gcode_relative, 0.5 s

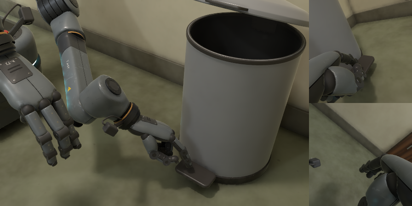R 603 -71 276, 0 0 -100, 100 0 0, 96, tips 17 -13 122, 29 106 123, 6 107 125, -18 107 121. L 687 146 61, 26 -12 -96, -64 -76 -8, 0, tips 36 -77 94, 29 -109 121, 6 -40 64, -13 -38 59. Camera 989 -277 630, -49 64 -59, 79 61 1

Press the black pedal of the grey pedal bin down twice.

T1 G91 G1 X0.0 Y0.3 Z0.0
T2 G91 G1 X0.0 Y0.2 Z-11.1
